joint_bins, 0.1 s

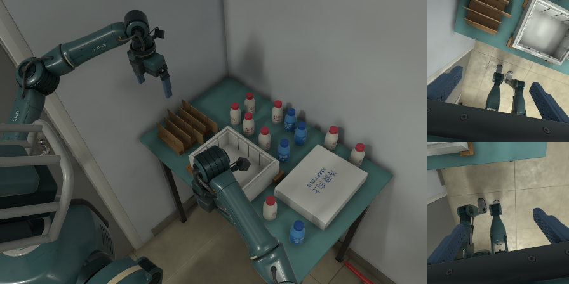R joints 85 52 -58 122 -78 115 -108, 358 -211 1096, 0 0 -100, 0 -100 0, 110. L joints 120 25 -102 63 -66 103 -142, 542 182 1192, 0 0 -100, 0 -100 0, 110. Torso joints 405. Base. Camera 62 -529 1883, 45 46 -76, 63 -77 -9

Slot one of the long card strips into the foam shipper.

128 128 128 128 128 128 129 255 128 129 128 129 128 128 128 255 128 141 116 125
